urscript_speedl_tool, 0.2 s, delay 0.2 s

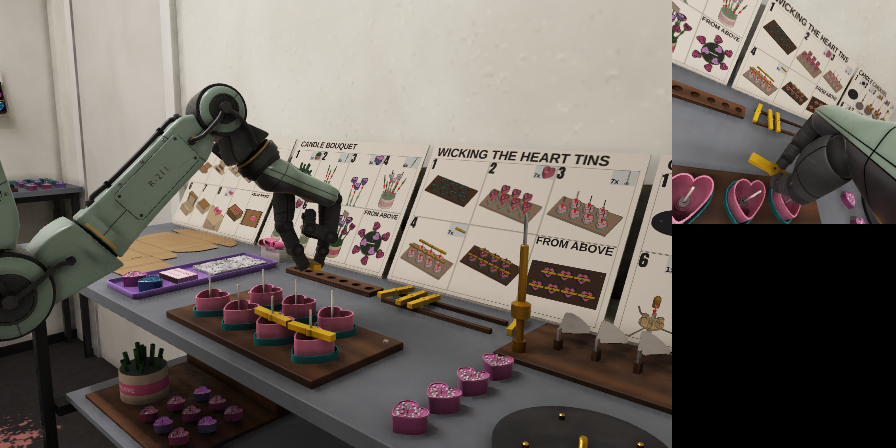R -39 218 870, 7 100 1, 94 -7 32, 0, tips 19 42 149, 22 68 151, 8 54 76, -13 52 67. Base. Camera 329, 0 19 98, 100 0 0

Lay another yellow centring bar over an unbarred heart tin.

speedl(in_tool([0.020, -0.144, -0.010, 0.03, 0.05, -0.50]), a=5)
rq_move(255)
set_thumb([0.000, 0.000, 0.000])
set_index([0.000, 0.000, 0.000])
set_middle([0.000, 0.000, 0.000])
set_ring([0.000, 0.000, 0.000])
set_base([0.000, 0.000, 0.00])
